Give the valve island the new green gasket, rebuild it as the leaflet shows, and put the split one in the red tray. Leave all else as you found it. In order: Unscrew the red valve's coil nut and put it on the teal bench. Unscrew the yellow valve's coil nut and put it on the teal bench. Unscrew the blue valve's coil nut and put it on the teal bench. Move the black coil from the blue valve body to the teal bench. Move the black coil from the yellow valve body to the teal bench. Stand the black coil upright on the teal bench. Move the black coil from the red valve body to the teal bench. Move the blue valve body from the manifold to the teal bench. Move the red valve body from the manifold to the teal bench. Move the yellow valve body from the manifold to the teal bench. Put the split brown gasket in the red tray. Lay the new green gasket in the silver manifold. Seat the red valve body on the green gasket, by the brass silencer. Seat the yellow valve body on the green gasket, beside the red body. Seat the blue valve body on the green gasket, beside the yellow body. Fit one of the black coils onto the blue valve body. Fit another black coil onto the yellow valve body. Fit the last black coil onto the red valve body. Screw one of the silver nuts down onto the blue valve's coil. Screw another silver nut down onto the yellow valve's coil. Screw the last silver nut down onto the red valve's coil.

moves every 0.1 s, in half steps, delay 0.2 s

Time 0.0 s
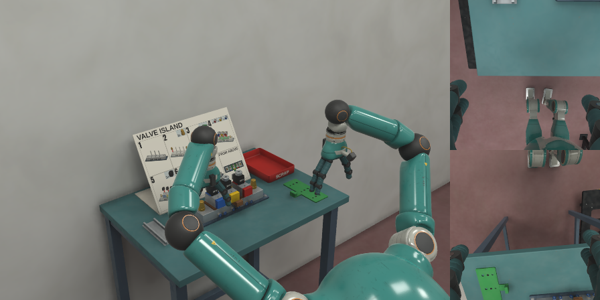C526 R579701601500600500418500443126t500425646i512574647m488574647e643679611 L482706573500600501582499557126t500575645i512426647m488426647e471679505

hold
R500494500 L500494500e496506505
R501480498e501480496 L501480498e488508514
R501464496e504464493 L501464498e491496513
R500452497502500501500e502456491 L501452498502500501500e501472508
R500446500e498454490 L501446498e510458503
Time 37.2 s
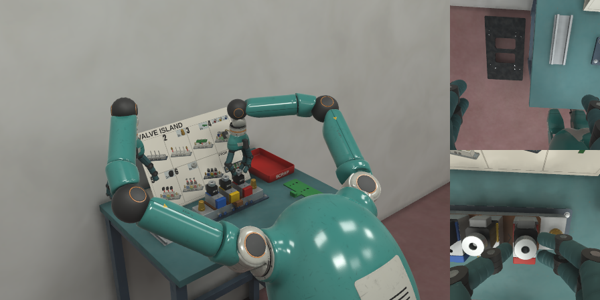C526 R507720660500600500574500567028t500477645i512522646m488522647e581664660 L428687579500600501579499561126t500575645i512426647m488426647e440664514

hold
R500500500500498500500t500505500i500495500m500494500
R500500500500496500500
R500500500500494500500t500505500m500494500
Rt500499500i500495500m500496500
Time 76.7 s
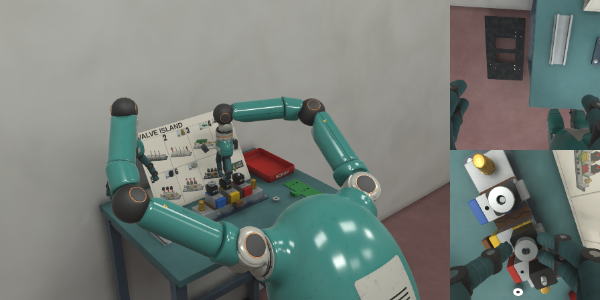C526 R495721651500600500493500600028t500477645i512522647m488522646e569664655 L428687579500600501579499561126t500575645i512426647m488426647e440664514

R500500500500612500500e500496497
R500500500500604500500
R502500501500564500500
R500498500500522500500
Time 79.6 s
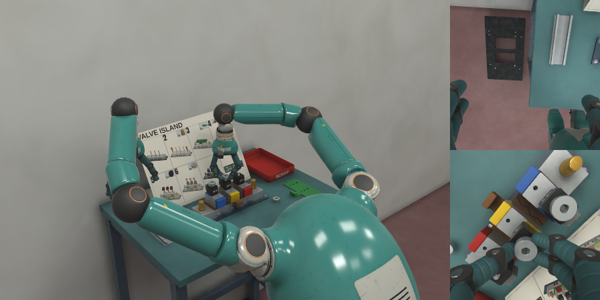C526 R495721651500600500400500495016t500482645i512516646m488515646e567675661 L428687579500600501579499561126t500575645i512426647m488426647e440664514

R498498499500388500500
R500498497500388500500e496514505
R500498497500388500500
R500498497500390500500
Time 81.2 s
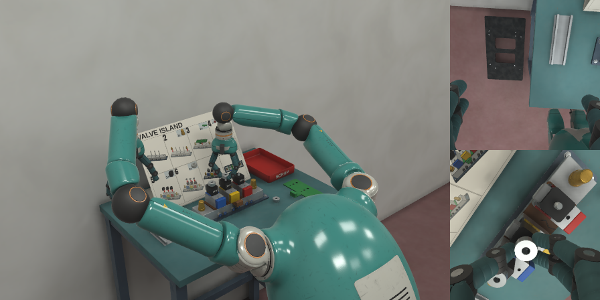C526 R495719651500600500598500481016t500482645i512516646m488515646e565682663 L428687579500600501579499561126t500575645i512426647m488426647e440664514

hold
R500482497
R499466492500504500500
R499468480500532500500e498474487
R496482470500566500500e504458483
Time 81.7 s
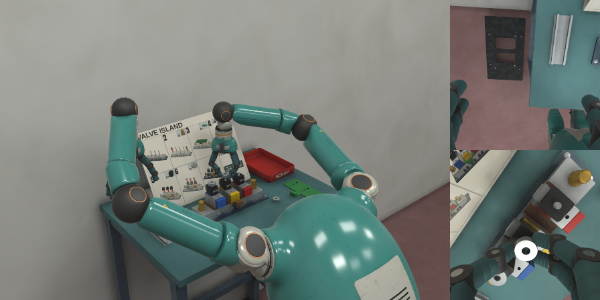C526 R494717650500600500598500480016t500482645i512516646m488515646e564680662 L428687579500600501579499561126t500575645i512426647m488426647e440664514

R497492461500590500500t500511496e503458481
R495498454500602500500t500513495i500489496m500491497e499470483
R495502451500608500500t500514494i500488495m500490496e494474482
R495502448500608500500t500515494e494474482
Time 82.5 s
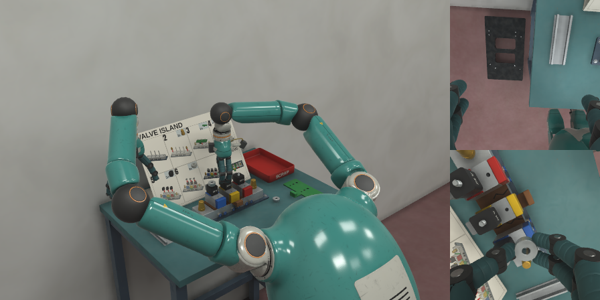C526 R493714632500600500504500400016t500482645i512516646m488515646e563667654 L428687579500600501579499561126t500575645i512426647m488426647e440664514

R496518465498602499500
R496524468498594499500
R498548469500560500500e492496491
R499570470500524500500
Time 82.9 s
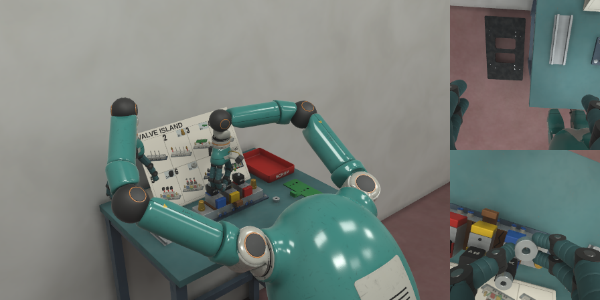C526 R492716625500600500440500420016t500482645i512516646m488515646e561665652 L428687579500600501579499561126t500575645i512426647m488426647e440664514

R499580480
R498580493499500502500t500513495i500489496m500491497
R500580500t500510496i500491497m500494498e491530513
R500576500e491528511
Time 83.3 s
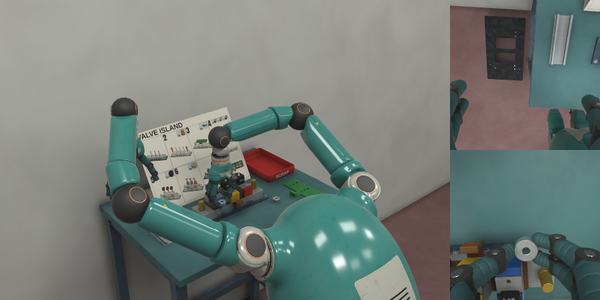C526 R491732619500600500420500439016t500482645i512516646m488515646e557669652 L428687579500600501579499561126t500575645i512426647m488426647e440664514

R501558498e491524508
R500536500e495516506
R500516500
hold
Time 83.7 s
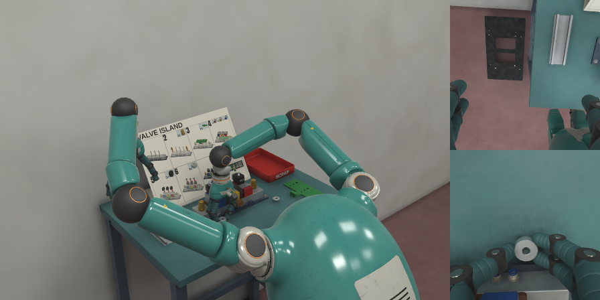C526 R491746619500600500420500439016t500482645i512516646m488515646e556674654 L428687579500600501579499561126t500575645i512426647m488426647e440664514

R500500500
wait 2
R500502500
R500504500
R500506500
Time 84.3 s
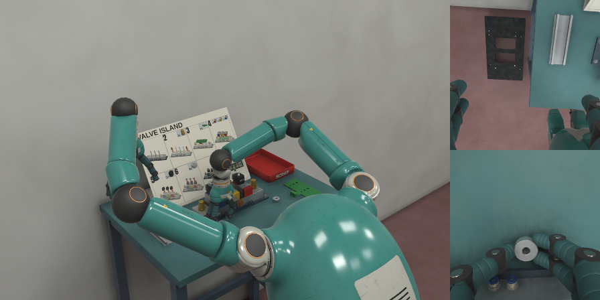C526 R491748619500600500421500439016t500482645i512516646m488515646e555674654 L428687579500600501579499561126t500575645i512426647m488426647e440664514

R500508500
R500510500
R500500500t500511496m500493497
Rt500512496i500490497m500492497
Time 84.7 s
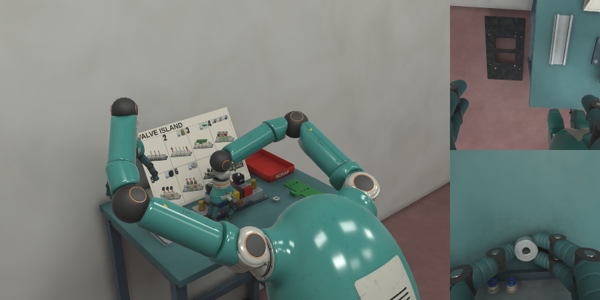C526 R491749619499600500421500439016t500482645i512516646m488515646e555675654 L428687579500600501579499561126t500575645i512426647m488426647e440664514

hold
Ri500490496
hold
hold
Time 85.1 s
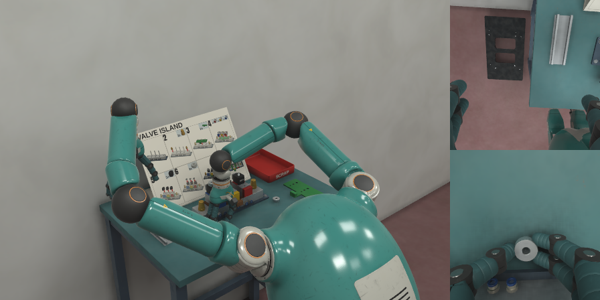C526 R491749619500600500421500439016t500482645i512516647m488515646e555675654 L428687579500600501579499561126t500575645i512426647m488426647e440664514

Rt500509497i500492497m500494498
Rt500503499i500497499m500498499
Rt500499500i500501500m500501500
R500498500t500498500i500502500m500502500
R500484500t500497500i500503500m500503500
R500466500t500496500i500504500m500504500
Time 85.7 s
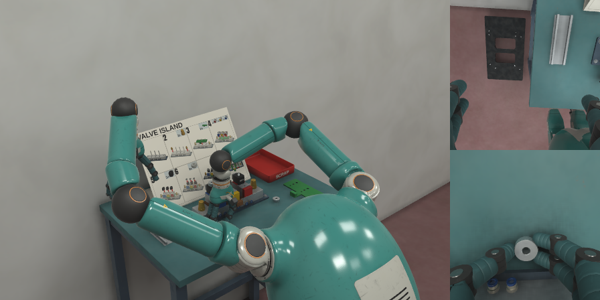C526 R491749619500600500421500439019t500481645i512517647m488517646e555675654 L428687579500600501579499561126t500575645i512426647m488426647e440664514

R500450500t500490500i500511500m500510500
R500440500t500492500m500510500
R500436503t500494500i500507500e510470488
R500436503e509470487
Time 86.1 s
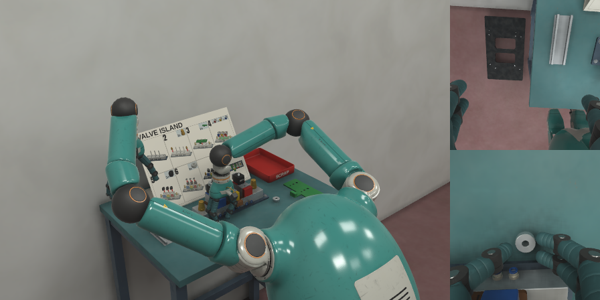C526 R491740619500600500421500439033t500474645i512525647m488523646e557671653 L428687579500600501579499561126t500575645i512426647m488426647e440664514

R498434506e508474488
R495432512500504500500e506474487
R493442518500530500500
R492454519501562498500
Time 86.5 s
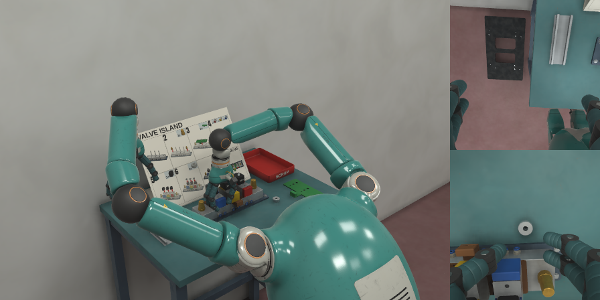C526 R491726620500600500420500440042t500470645i512529647m488529646e559665650 L428687579500600501579499561126t500575645i512426647m488426647e440664514

R493466520501586498500e499490492
R493474520500600500500e501490493
R492478522500606500500e500494494
R489478522500606500500e497496495
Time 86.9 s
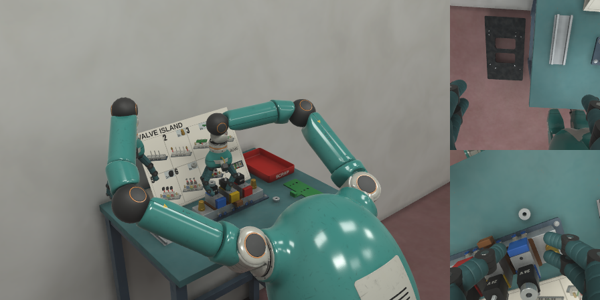C526 R490717624500600500403500476042t500470645i512529647m488529646e560662649 L428687579500600501579499561126t500575645i512426647m488426647e440664514

R489480525500606500500e498490490
R489480528500608500500e495496493
R489482528500608500500
R489484528500606500500
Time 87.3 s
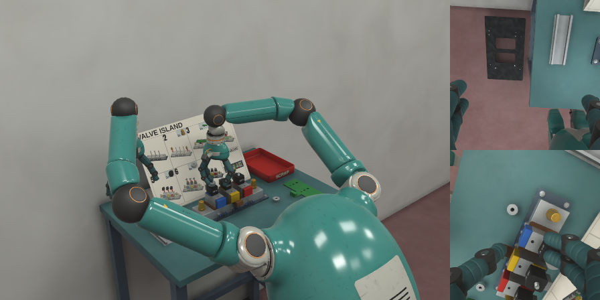C526 R488712629500600500415500553042t500470645i512529647m488529646e559661647 L428687579500600501579499561126t500575645i512426647m488426647e440664514

R491482526501606498500
R489486525501608498500e491498492
R490490521500608500500e492498493
R494496519500604500500
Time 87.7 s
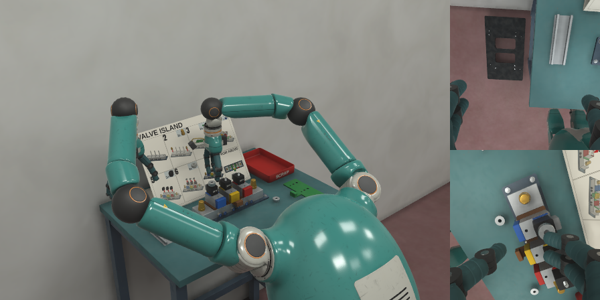C526 R485708635500600500489500599042t500470645i512529647m488529646e558659645 L428687579500600501579499561126t500575645i512426647m488426647e440664514

R493502520500588500500e494504500
R492508522500568500500e493512505
R493524518500538500500
R495534512
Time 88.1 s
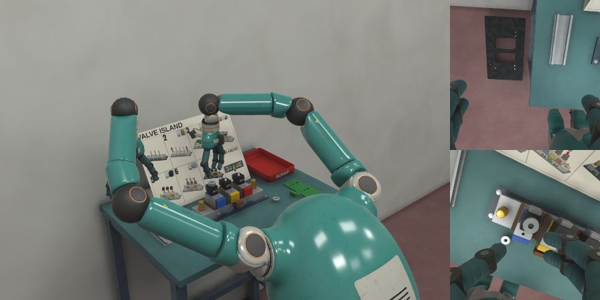C526 R483707640500600500556500583042t500470645i512529647m488529646e557660644 L428687579500600501579499561126t500575645i512426647m488426647e440664514

R499524504
hold
R500500500
hold
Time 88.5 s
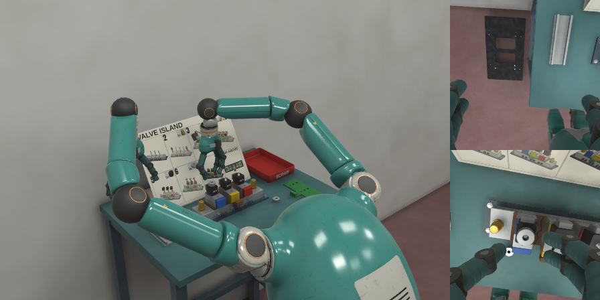C526 R483713642500600500565500576042t500470645i512529647m488529646e556662646 L428687579500600501579499561126t500575645i512426647m488426647e440664514

R500502500500502500500t500504500i500496500m500497500
R500510500500510500500t500505500i500495500m500496500
R500520500500518500500t500505500i500495500
R500528500500518500500t500505500i500495500m500496501
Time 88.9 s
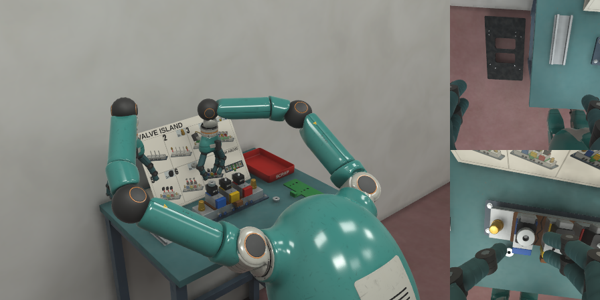C526 R483713642500600500567500574037t500473645i512526647m488527646e556662646 L428687579500600501579499561126t500575645i512426647m488426647e440664514

R499530502500512500500t500505500i500495500m500496501
R500528500t500505500i500495500m500496500
R500522500t500505500i500495500m500494500
R500512500t500505500i500495500m500494500
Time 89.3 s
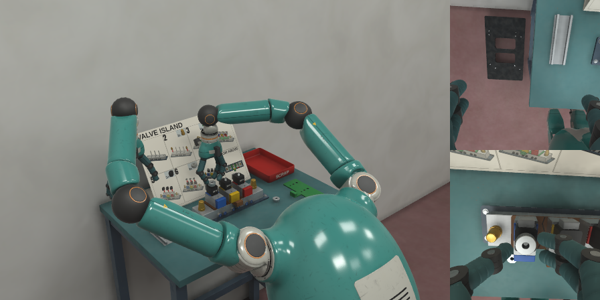C526 R483719642500600500574500567026t500479645i512521647m488522647e557664648 L428687579500600501579499561126t500575645i512426647m488426647e440664514

Rt500499500i500495500m500495500
Rt500499500i500495500m500494500
Rt500504499i500498499m500497499
Rt500512496i500495497m500494497
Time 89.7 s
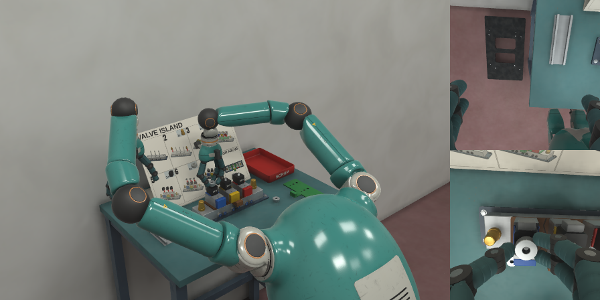C526 R483721642500600500574500567020t500479646i512516647m488517647e557665648 L428687579500600501579499561126t500575645i512426647m488426647e440664514

Rt500518493i500491496m500490496
Rt500518493i500489496m500489496
Rm500488496
Rt500516494
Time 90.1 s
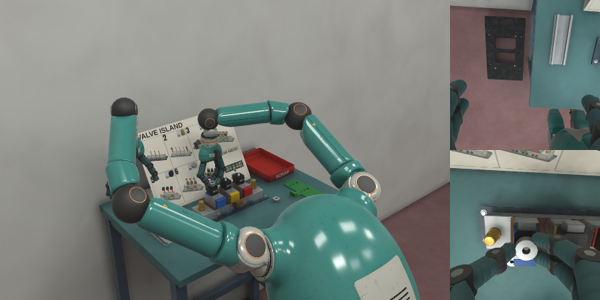C526 R482721642500600500574500568016t500483645i512516646m488516646e556665648 L428687579500600501579499561126t500575645i512426647m488426647e440664514

hold
R502500501500494500500
R502500501500482500500
R502500501500464500500
R502500501500446500500e502504504
R502500501500428500500
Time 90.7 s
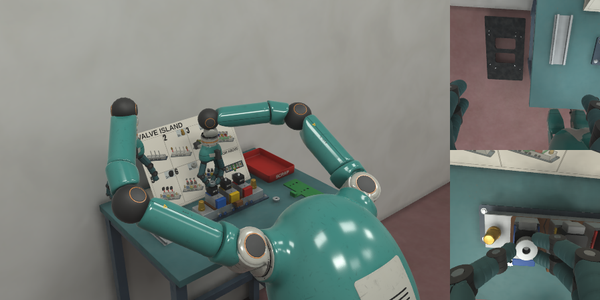C526 R483721642500600500569500572016t500483645i512516646m488516646e557665648 L428687579500600501579499561126t500575645i512426647m488426647e440664514

R499500502500408500500
R499500502500394500500e498516509
R500498503500388503500
R500498503500388503500
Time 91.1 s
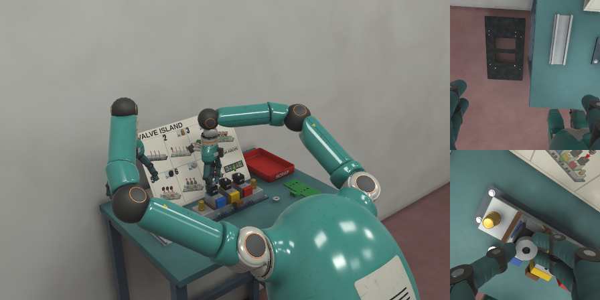C526 R483721642501600500514500599016t500483645i512515646m488516646e556668650 L428687579500600501579499561126t500575645i512426647m488426647e440664514

R499500502500388500500e498518509
R499500502500390500500
R497498503502390501500e498514506
R497498503500388503500
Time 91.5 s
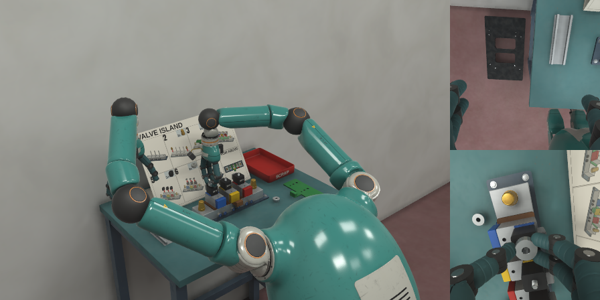C526 R483721642500600500435500576016t500482645i512515646m488516646e556672653 L428687579500600501579499561126t500575645i512426647m488426647e440664514

R496498502499388502500e498514506
R497498500500388500500
R497498500502388501500
R497498500500388503500e496512505
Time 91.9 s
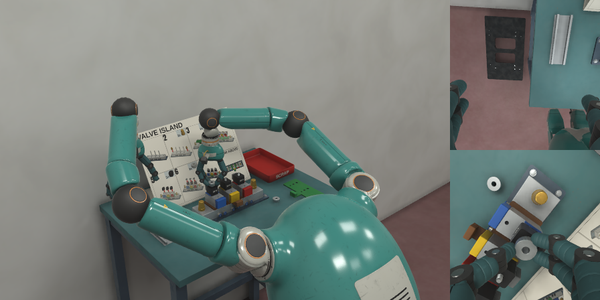C526 R483721642500600500400500504016t500482646i512515646m488515646e555675654 L428686579500600501579499561126t500575645i512426647m488426647e440664514

R497498500499390502500
R496498499500388500500
R496498499502388501500e494510500
R497498497500388503500
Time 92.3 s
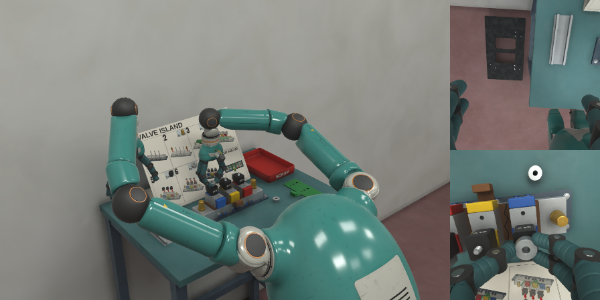C526 R483721642500600500423500436016t500482646i512515646m488516646e555678655 L428687579500600501579499561126t500575645i512426647m488426647e440664514

R498498499499388502500
R498498499500390500500e494510500
R498498499502390501500
R498498499502388501500e497506500
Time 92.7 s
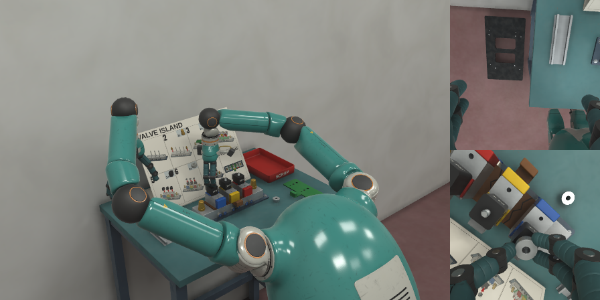C526 R483721642500600500506500400016t500483645i512515646m488516646e553682656 L428687579500600501579499561126t500575645i512426647m488426647e440664514

R498498499500388500500
R500498497500388500500e503490497
R501498498499388502500
R501498498500414500500
